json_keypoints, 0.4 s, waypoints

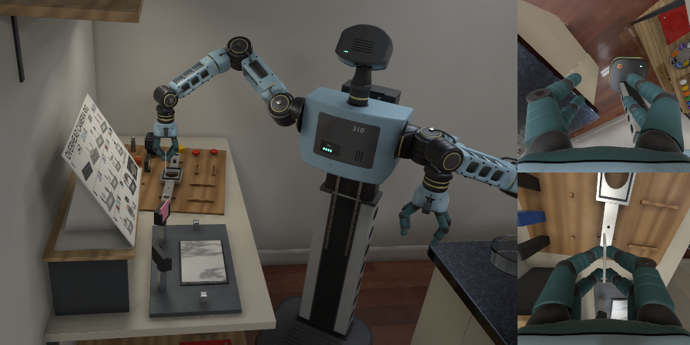R 205 -618 185, 0 0 -100, -62 79 0, 0, tips 19 -6 131, 19 9 131, -19 8 130, -19 -7 131. L 361 300 300, 0 0 -100, 0 -100 0, 60, tips 19 38 131, 19 -38 131, -19 -37 131, -19 38 131. Base. Camera 1510 353 978, -81 -37 -46, -46 89 9
{"right": {"points": [204.8, -618.0, 305.0, 210.8, -626.4, 185.1, 198.4, -610.6, 185.0], "thumb": [18.8, -5.8, 130.6], "index": [18.6, 8.6, 130.9], "middle": [-18.6, 7.9, 130.4], "ring": [-18.6, -6.6, 130.5]}, "left": {"points": [360.5, 299.8, 420.0, 360.5, 259.7, 300.0, 360.5, 339.9, 300.0], "thumb": [18.6, 38.4, 130.8], "index": [18.6, -38.0, 131.0], "middle": [-18.6, -37.4, 131.2], "ring": [-18.6, 37.6, 131.0]}, "base": [0.0, 0.0, 0.000]}

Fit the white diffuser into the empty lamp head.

{"right": {"points": [328.4, -495.9, 329.4, 335.9, -502.0, 209.3, 321.2, -488.5, 209.4], "thumb": [18.8, 5.7, 125.1], "index": [18.6, -11.5, 120.2], "middle": [-18.6, -9.2, 121.1], "ring": [-18.6, 10.5, 121.1]}, "left": {"points": [360.8, 300.1, 419.8, 360.7, 259.8, 299.9, 360.8, 340.1, 299.7], "thumb": [18.6, 38.7, 130.8], "index": [18.6, -37.3, 130.5], "middle": [-18.6, -37.7, 131.2], "ring": [-18.6, 38.0, 131.0]}}
